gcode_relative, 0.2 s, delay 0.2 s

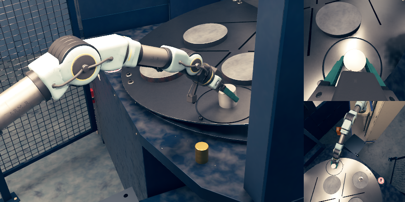R 937 -560 105, 58 -36 -73, -49 -87 3, 59. Camera -121 -822 765, 75 39 -53, 42 -90 -7

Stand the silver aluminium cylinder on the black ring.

G91 G1 X0.0 Y0.0 Z0.0 A0.0 B0.0 C0.0 S80.0
